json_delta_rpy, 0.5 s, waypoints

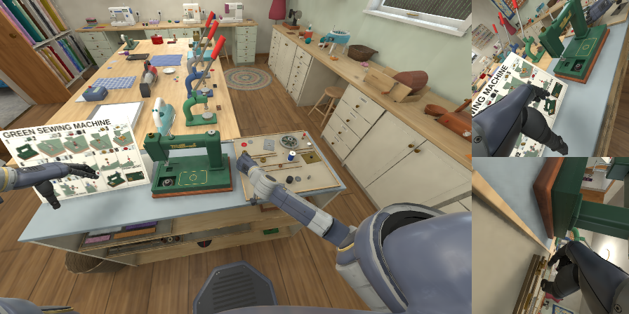R 551 -170 40, 71 -49 -51, 57 82 0, 17, tips 15 24 124, 15 69 126, 6 44 74, -10 40 66, -21 39 60. L 448 435 174, 0 0 -100, -79 62 0, 96, tips 15 12 123, 21 -106 124, 4 -106 125, -13 -107 122, -28 -104 102. Base. Head -11 50. Camera 108 -14 625, 63 -13 -76, -20 -98 0

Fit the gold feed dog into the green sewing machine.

{"right": {"position": {"x": 0.9, "y": 4.4, "z": -18.5}, "thumb": {"thumb_x": 0.2, "thumb_y": 0.3, "thumb_z": 0.8}, "index": {"index_x": -0.2, "index_y": 0.7, "index_z": 0.0}, "middle": {"middle_x": -0.3, "middle_y": 0.0, "middle_z": -0.5}, "ring": {"ring_x": 0.0, "ring_y": -0.1, "ring_z": -0.1}, "little": {"little_x": 0.2, "little_y": 0.0, "little_z": 0.1}}, "left": {"position": {"x": 0.5, "y": -0.1, "z": -0.2}}, "base": {"forward": 0.1, "left": 0.1, "turn_left": 0.0}}
